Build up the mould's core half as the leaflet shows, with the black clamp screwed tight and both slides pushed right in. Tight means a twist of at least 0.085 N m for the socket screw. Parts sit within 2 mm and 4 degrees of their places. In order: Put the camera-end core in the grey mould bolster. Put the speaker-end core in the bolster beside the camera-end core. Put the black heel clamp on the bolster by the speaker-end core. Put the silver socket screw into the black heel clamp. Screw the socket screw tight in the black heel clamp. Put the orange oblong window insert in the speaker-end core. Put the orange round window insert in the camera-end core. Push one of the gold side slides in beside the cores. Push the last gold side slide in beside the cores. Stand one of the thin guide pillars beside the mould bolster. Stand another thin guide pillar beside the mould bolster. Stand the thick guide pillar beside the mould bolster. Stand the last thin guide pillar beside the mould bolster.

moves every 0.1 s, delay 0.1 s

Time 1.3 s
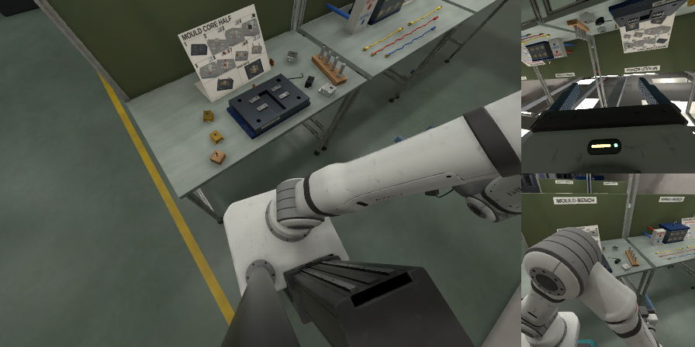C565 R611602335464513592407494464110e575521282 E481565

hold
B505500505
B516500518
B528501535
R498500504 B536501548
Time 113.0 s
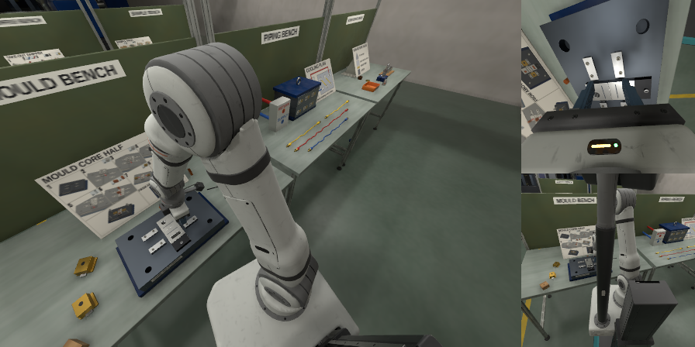C547 R421647338478597511566523428051e484519300 E471547

R495499529513473500500
R494500530513473498500
R495500530513473497500
R495500530513473496500
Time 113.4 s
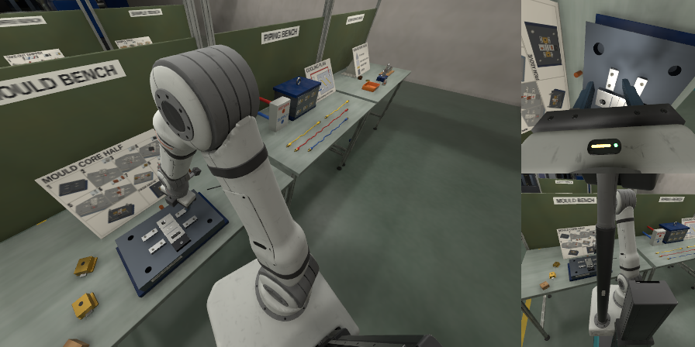C547 R418647351472594518587533464051e483521304 E471547

R495500530513473496500
R495500529513473495500
R495501529512474494500
R495501530512474493500
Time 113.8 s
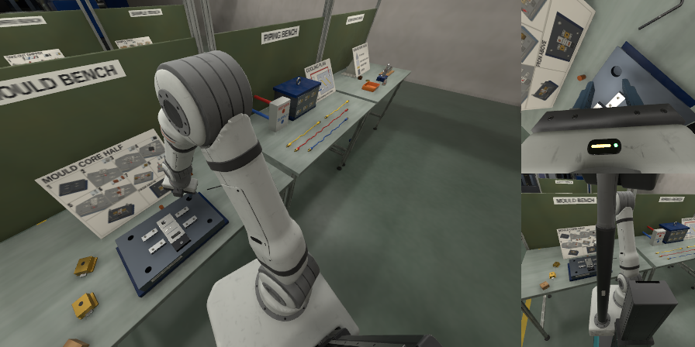C547 R416647363470592524595529507051e481523310 E471547

R495502530511473492500
R495502529511473491500
R495503529510473491500
R495503529509473491500
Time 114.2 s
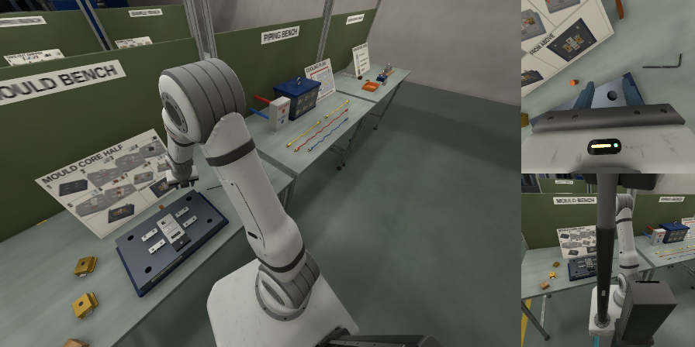C547 R414647376470591527587514547051e478527316 E471547

R495503529507473491500
R495504529506472492500
R494504528505472492500
R494504528504471492500
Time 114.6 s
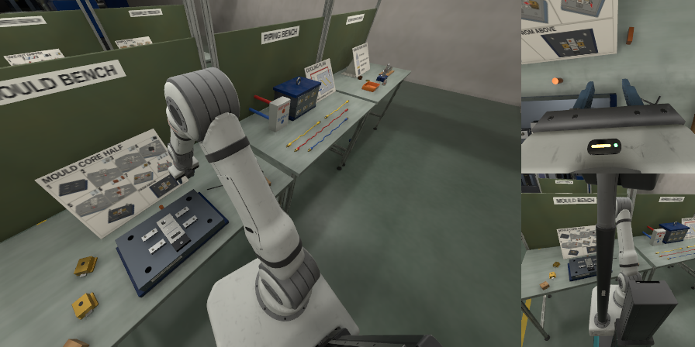C547 R411649388471592525562498579051e475532324 E471547

R494505527503471493500
R495506527502471494500
R494506527500471495500
R494506526499470496500
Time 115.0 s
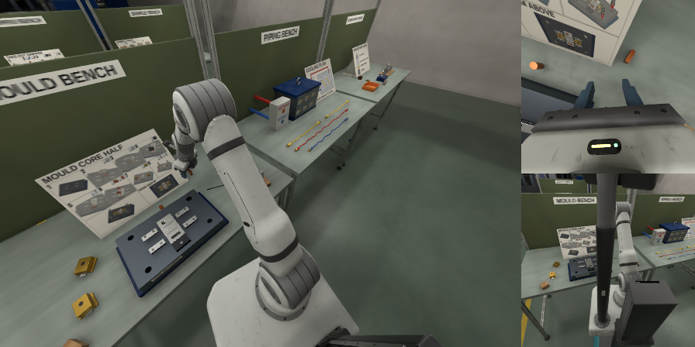C547 R409651400472594518523489597051e472539333 E471547

R494507525498470498500
R493508524496470499500
R493509523495471501500
R492511522495471503500
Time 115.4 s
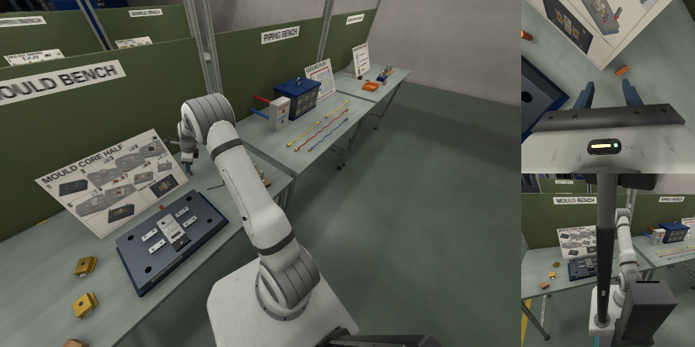C547 R406654411472596502479492598051e469551345 E471547

R492512521494473504500
R492514515495478504500
R493515509496485504500
R496509504498492503500
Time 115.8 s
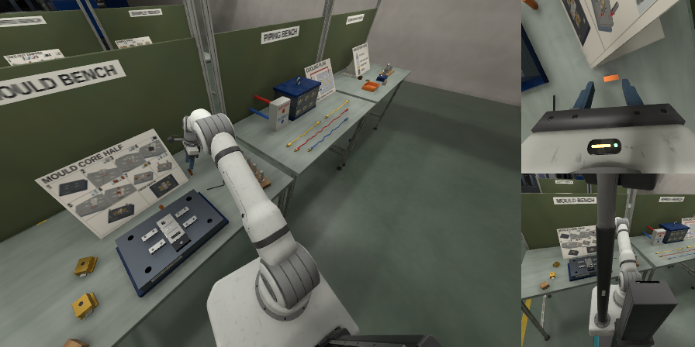C547 R403659419472594483444499583051e466570356 E471547

hold
hold
hold
hold
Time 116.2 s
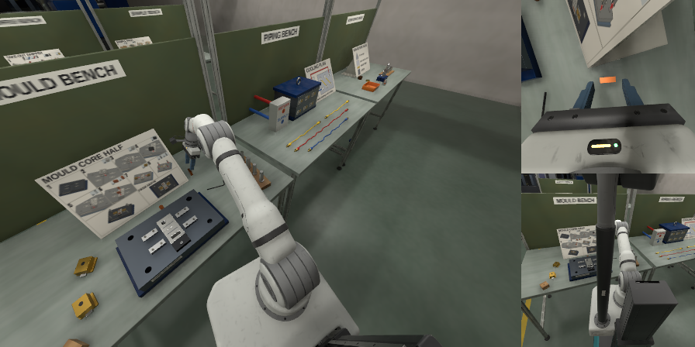C547 R402662420471593479438499579051e465575359 E471547

hold
R500500499
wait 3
R498509498
R496517496
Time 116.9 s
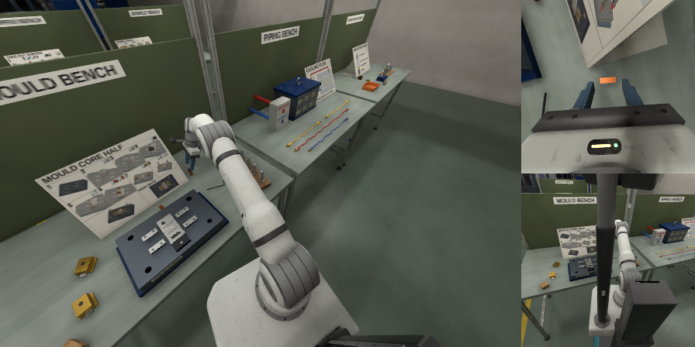C547 R402662420471593479439499579051e465575359 E471547

R495520495
R495516496
R498509497500501500500
R499503499
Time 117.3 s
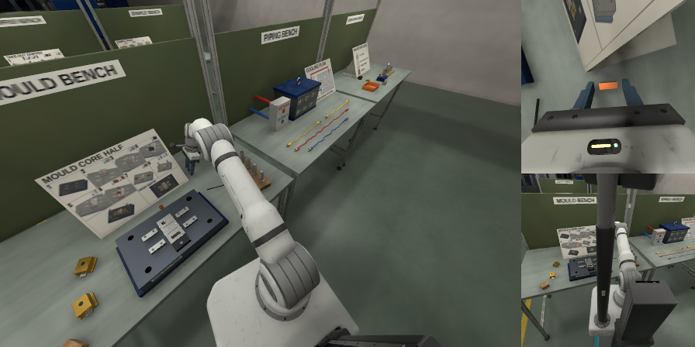C547 R400669418471593479438499579051e463578359 E471547

hold
hold
R500500500500500500460
R501500500500500500460
R501499500500500500460
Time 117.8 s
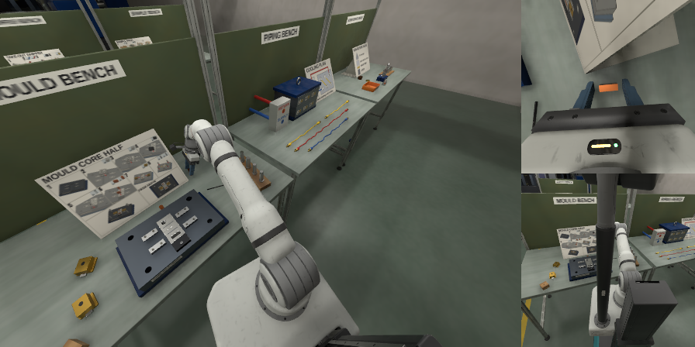C547 R400670418471593479439499579051e463578359 E471547

R500499500500500500460
R500499500500500500466
hold
hold
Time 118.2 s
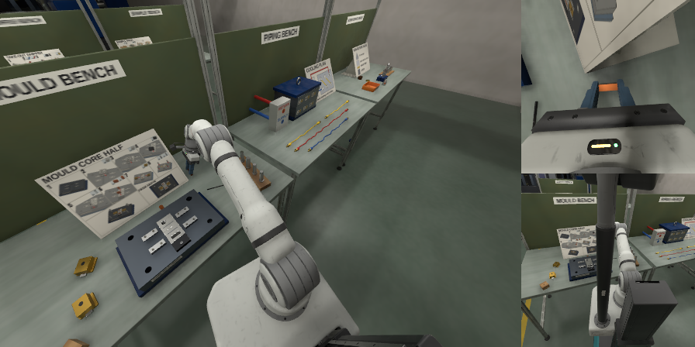C547 R400670418471593479439499579033e463578359 E471547

hold
R501489498
R503478495500502500500
R510469484501507498500
R517467472501512497500
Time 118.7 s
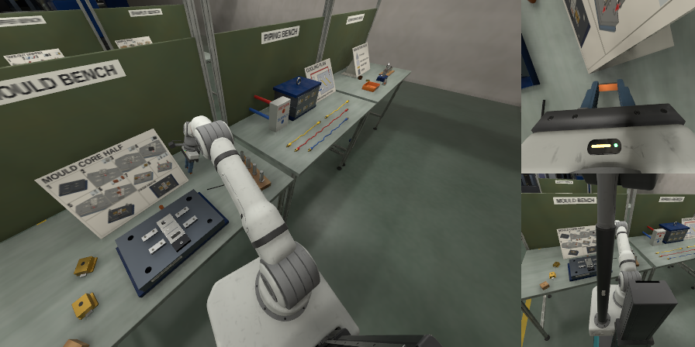C547 R401664417470593480441499581033e464574358 E471547

R520469463500516497500
R521475460500518496500
R520482459500518496500
R518485457500518497500
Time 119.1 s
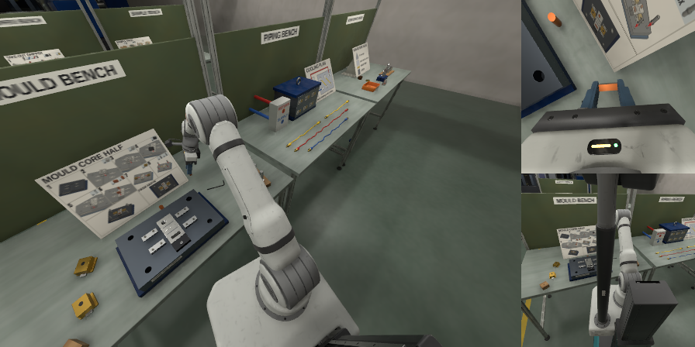C547 R409653401471595488462500593033e470551345 E471547

R517486457500518498500
R515487457500518498500
R513490457500519498500
R511491457501519499500
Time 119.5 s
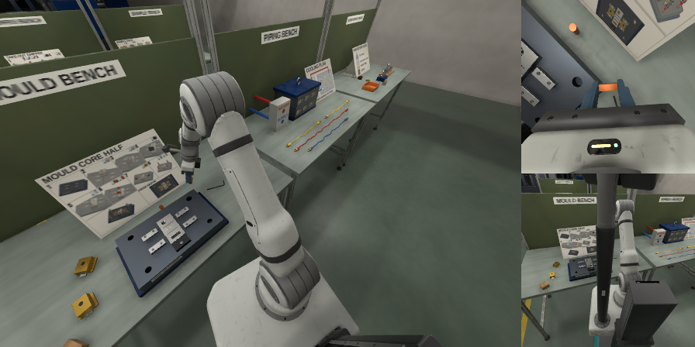C547 R416647383471596497488500599033e477534330 E471547

R509492457501518499500
R508493456500518500500
R506494456500518500500
R504495456500519501500
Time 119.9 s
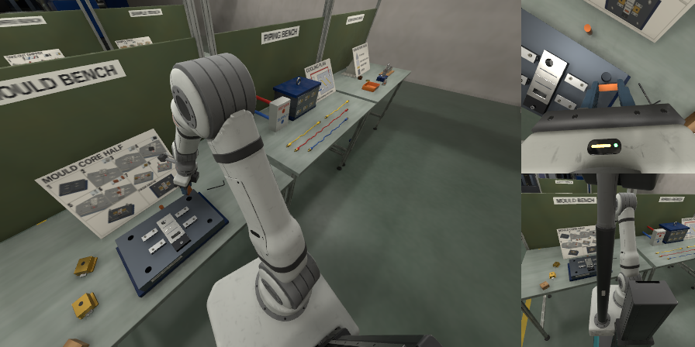C547 R420645365471596506516498599033e482525315 E471547

R502496455501519501500
R501498456501518502500
R499499457500517502500
R498500458500517503500
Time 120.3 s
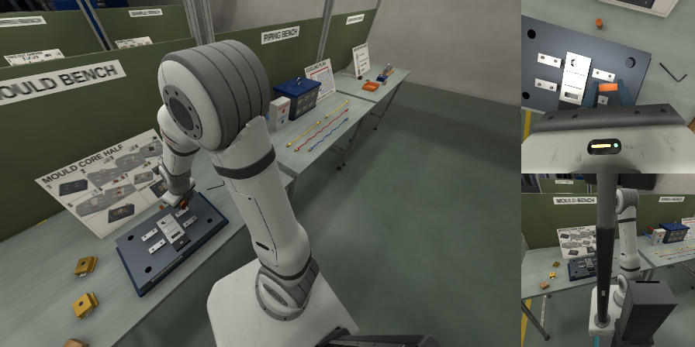C547 R421643346472595515542498591033e487519302 E471547

R496503461500516503500
R496505464500515503500
R495508468500514502500
R495512473500511502500
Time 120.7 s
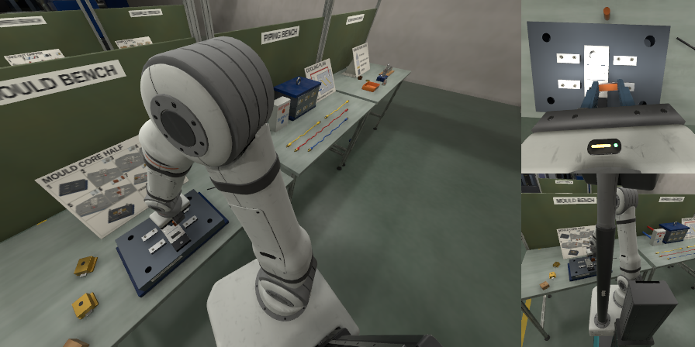C547 R419645330472593522561499579033e488517294 E471547

R497515480500508502500
R498510490
hold
hold
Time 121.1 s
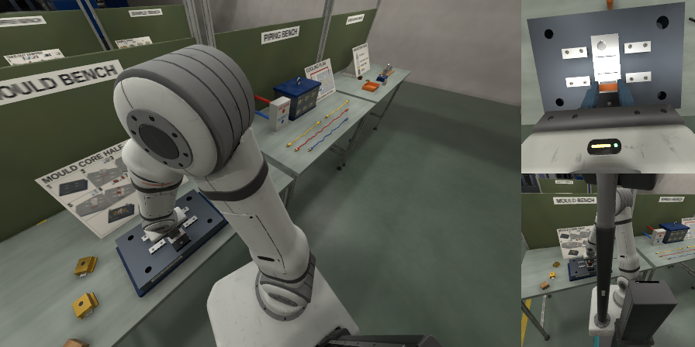C547 R418649323473593525568500573033e483518292 E471547

hold
hold
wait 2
R500504500500500499500
R499509501
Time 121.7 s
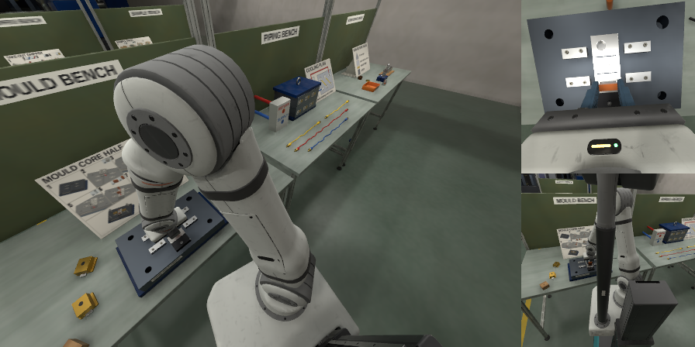C547 R418650323473593525568500573033e483518292 E471547

R499510501501500499500
R499507500
hold
hold
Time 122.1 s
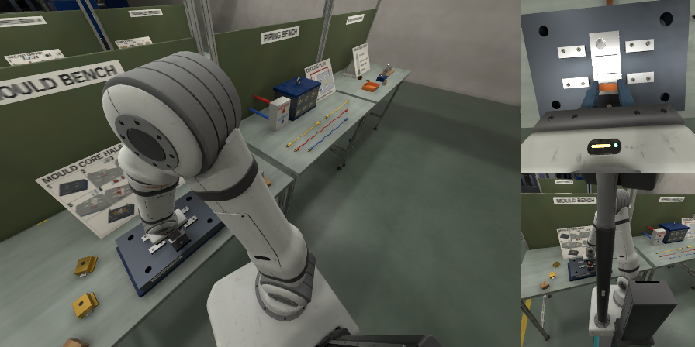C547 R417653323474593526568499573033e479520293 E471547

R501500500
hold
hold
hold
R500503500
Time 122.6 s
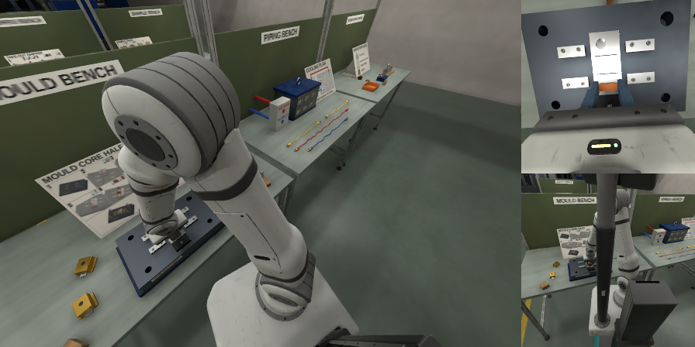C547 R417653323474593525568499573033e479520293 E471547

R500507500
R500508500
R501506500
R501503500
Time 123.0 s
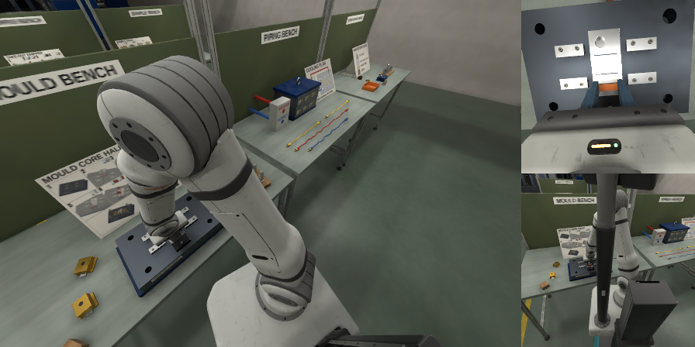C547 R417656323474593526568499573033e477521293 E471547

hold
hold
R500501500500500499513
hold
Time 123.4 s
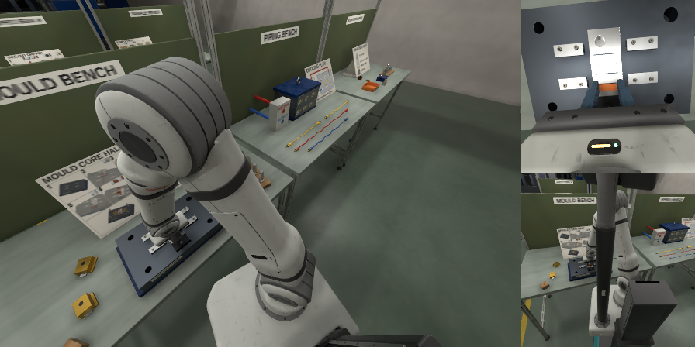C547 R417656323473593526568499573033e476521294 E471547

hold
hold
hold
hold
R502489499
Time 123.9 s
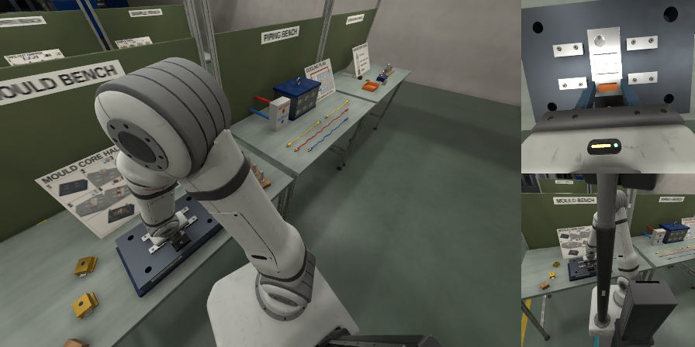C547 R417656323474593526568499573046e476521294 E471547

R503477499499499501500
R498469506499497502500
R490468516499495501500
R482470526499494501500
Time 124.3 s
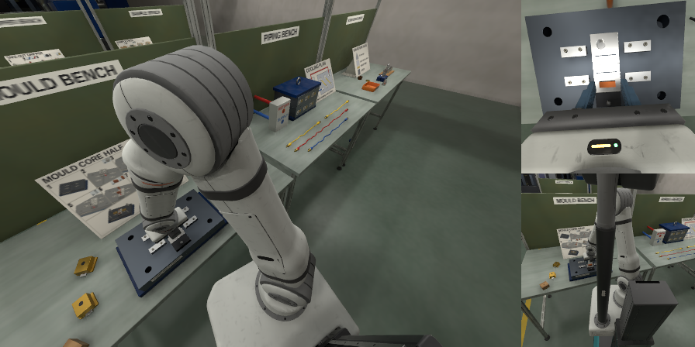C546 R417648324472593524567500575046e484518292 E471547

R476474534499492501500
R470482541501491501500
R465495544502491500500
R464510543502492500500
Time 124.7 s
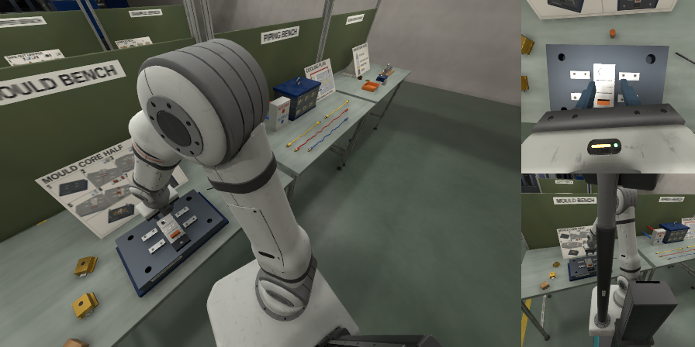C547 R408637338469593521558502581046e485518296 E471547

R466523539501494500500
R469534532501496500500
R472543525501497500500
R477545519501498500500
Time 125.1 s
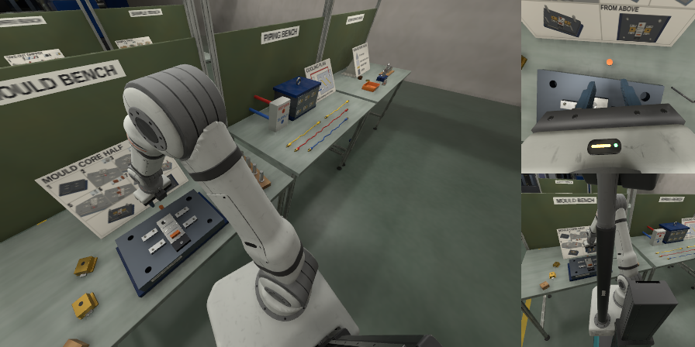C547 R393646354468593519551500586046e470527308 E471547

R484539513
R490527507
R495513502
R499504500
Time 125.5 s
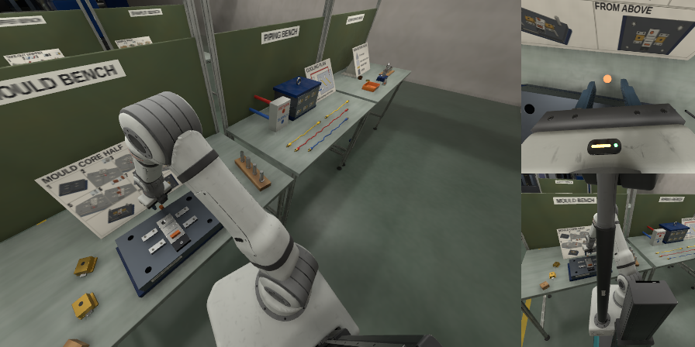C547 R386662360468593519549499587046e458539316 E471547

hold
hold
hold
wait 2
R497507501500499500488
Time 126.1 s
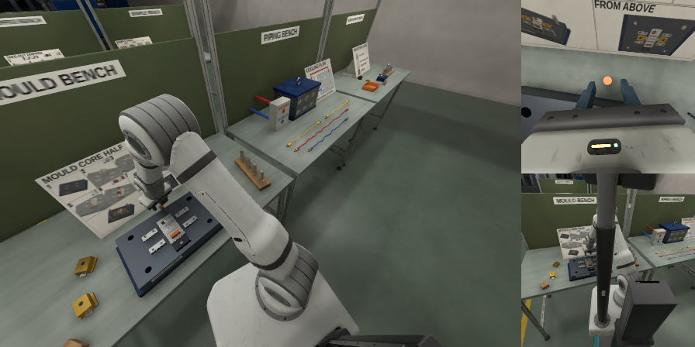C547 R385663360467593519549499587046e457539316 E471547

R494515503
R493518503
R494515503
R497508501
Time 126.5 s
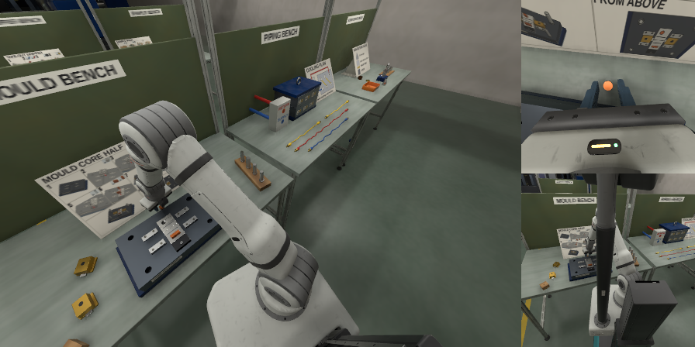C547 R383668361467593519548499587034e454543318 E471547

R499503501
R500500500
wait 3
R500500500500500500466
hold
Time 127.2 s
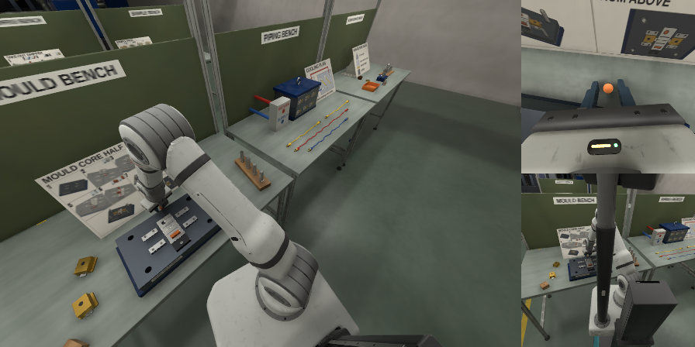C547 R383670361467593519548499587034e452545319 E471547

hold
hold
hold
hold
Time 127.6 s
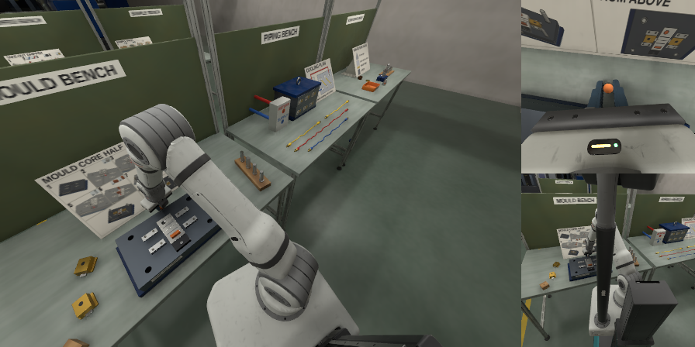C547 R382670361467593519548499587017e452545319 E471547

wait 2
R500489500
R501478498
R504465494
R508459489
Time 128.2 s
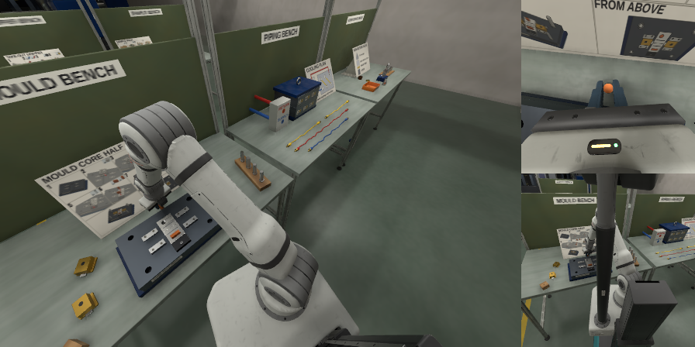C547 R383666361467593519549499587016e454542317 E471547

R513457482
R517461475
R521468468
R524477464
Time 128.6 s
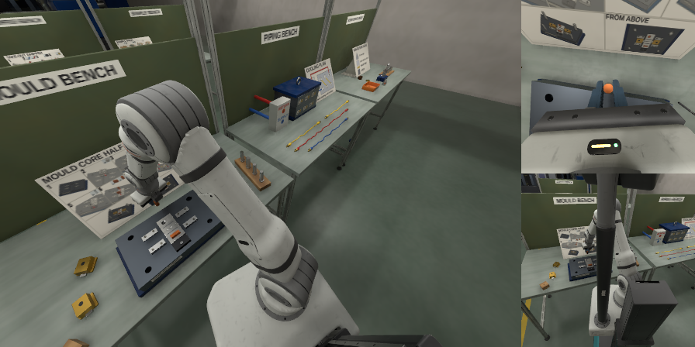C547 R388649354467592519548499587016e465531309 E471547

R525492463
R524506465
R516517476
R508519488
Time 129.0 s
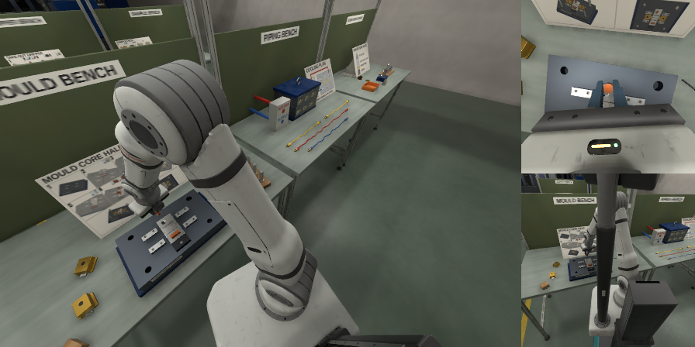C547 R398644339467592519548499587016e475523300 E471547

R503514496
hold
hold
hold
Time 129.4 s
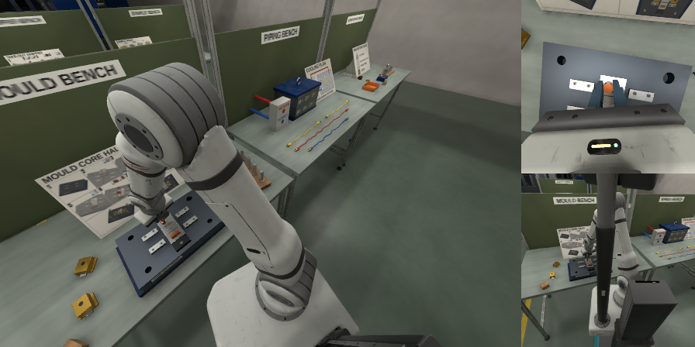C547 R400650336467593519548499587016e473524300 E471547

hold
hold
hold
R500504501
R499507501499499501500
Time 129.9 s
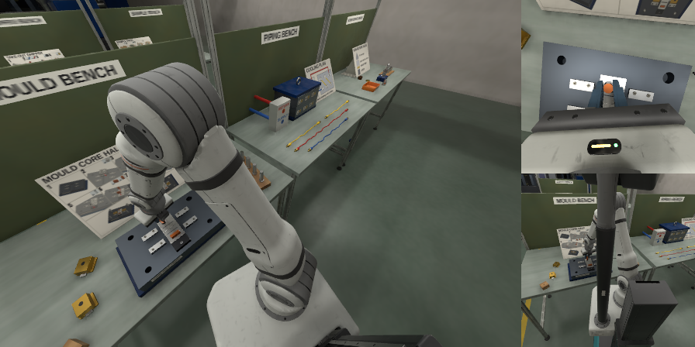C547 R400650336467593519548499587016e473524300 E471547

R499508501
R500505500
R500503500
R500502500
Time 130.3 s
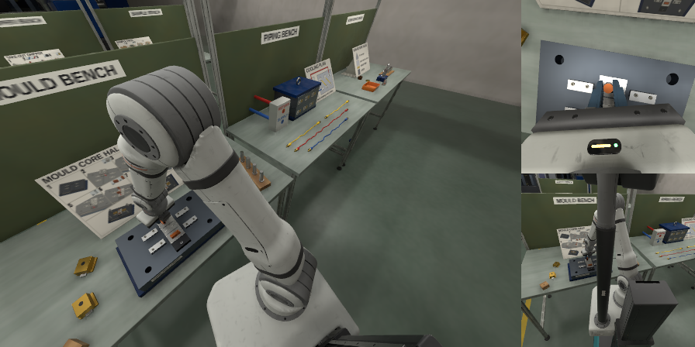C547 R400653336466592518548501588016e471525301 E471547

hold
hold
R500503500
R500507500
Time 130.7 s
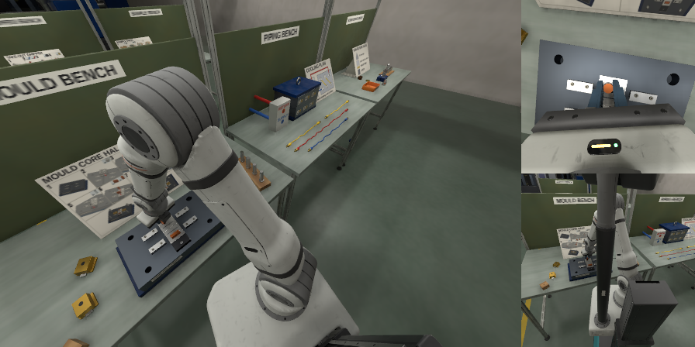C547 R400653336466592518548501588016e471525302 E471547

R500508500
R500506500
hold
hold
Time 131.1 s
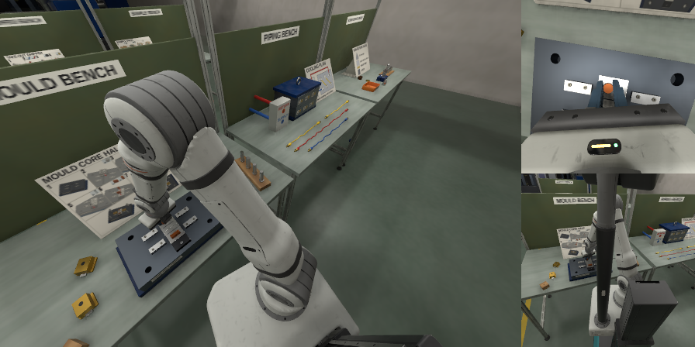C547 R400656336466592518548501588016e469527302 E471547

hold
hold
R500501500500500500513
hold
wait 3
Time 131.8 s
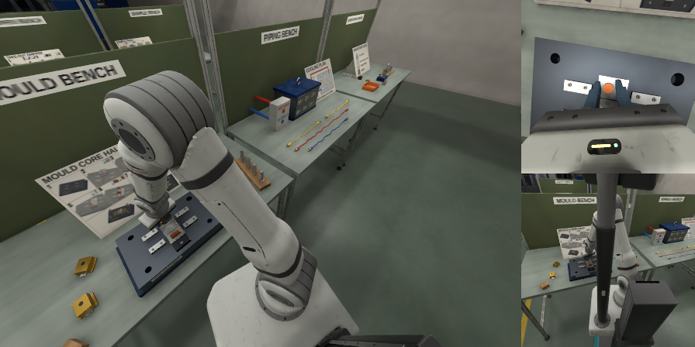C547 R400656336466592518548501588029e469527302 E471547

hold
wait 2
R502490497500501499500
R500480492499502500500
R484478483495507501500
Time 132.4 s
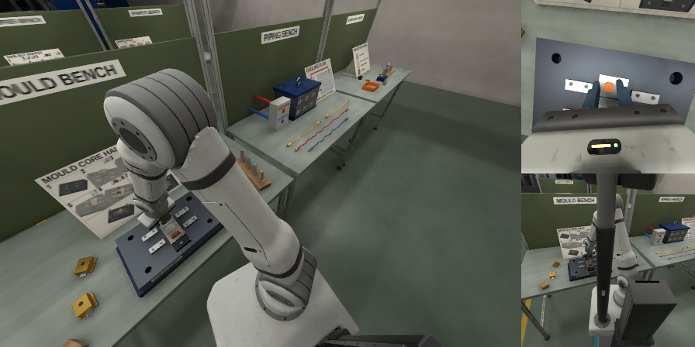C547 R401654335467593518549500587029e470526301 E471547

R466485476492512502500
R453494472491514504500
R450499472491514506500
R450502473491514506500
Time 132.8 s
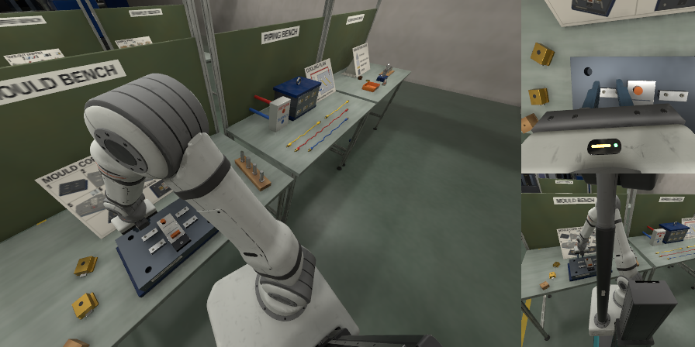C547 R386648325466593513562512577029e468526297 E471547

R449504474491514506500
R448507474491514504500
R450508474491514501500
R453510475491514496500
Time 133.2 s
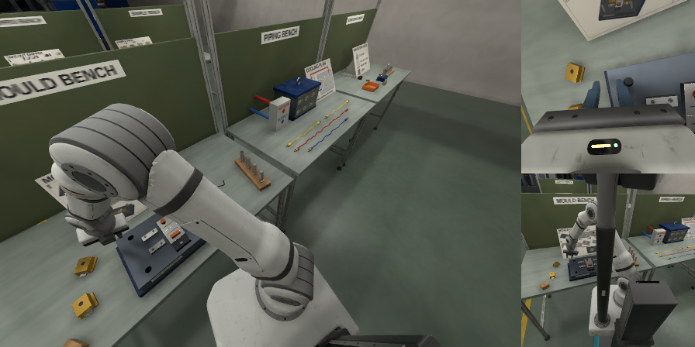C547 R364650314462592509576525560029e456533294 E471547

R456512476492514492500
R462514479493512489500
R467514482493511487500
R473514484494509485500
